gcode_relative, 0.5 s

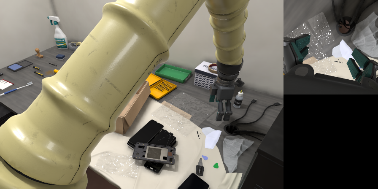R 534 -835 88, 3 -2 -100, -98 22 -3, 106. Camera -35 -426 667, 79 -11 -60, -18 -98 -5

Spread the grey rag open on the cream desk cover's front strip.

G91 G1 X-89.7 Y5.4 Z0.2 A1.0 B0.7 C-16.4 S106.3
